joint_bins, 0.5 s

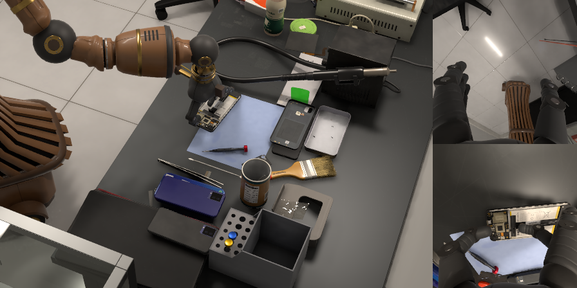R joints 18 35 64 -144 85 129, 525 -536 22, 4 4 -100, 80 59 5, 43, tips 0 -31 129, 23 99 132, 0 30 131, -23 100 131. L joints 49 0 57 0 -106 90, 699 237 192, 0 0 -100, 0 -100 0, 126, tips 0 76 145, 23 -74 147, 0 -74 147, -23 -74 147. Torso joints 808. Camera 52 -1708 1438, 25 58 -77, 93 -37 2

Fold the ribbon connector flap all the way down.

131 128 123 126 127 125 87 128 128 128 128 128 128 128 128 128 128 128 128 128 128 128 128 128 128 255 128 128 128 128 128 128 128 128 128 128 128 128 128
